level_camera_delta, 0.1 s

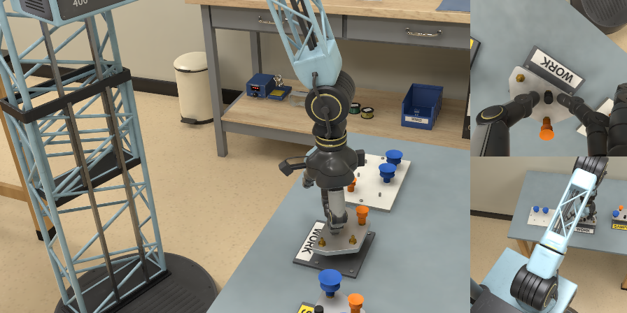R 136 775 1006, 1 100 2, -8 -2 100, 29, tips 0 -27 175, 30 118 163, 0 25 178, -30 118 163. Camera 1709, -4 52 85, 100 8 0

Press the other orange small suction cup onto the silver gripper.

R500493500500500500508t500496500i500506494m500504500r500506494
